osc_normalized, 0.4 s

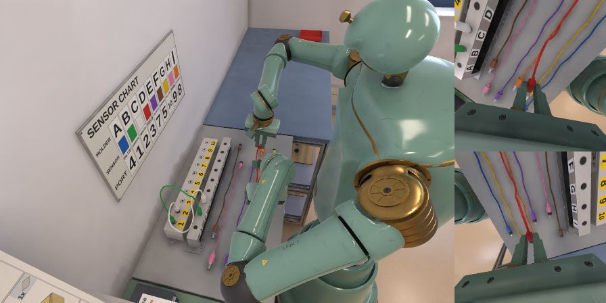R 353 -164 134, 4 -8 -100, 99 -9 4, 12. L 321 93 93, 22 4 -97, -91 -35 -22, 14. Base. Camera 269 549 836, 20 -67 -72, -97 -24 -5

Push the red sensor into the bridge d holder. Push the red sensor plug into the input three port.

[0.379, 0.290, 0.073, 0.342, -0.050, -0.048, 0.99, 0.217, -0.104, 0.053, -0.248, -0.172, 0.177, 0.99, 0.000, 0.000, 0.000]
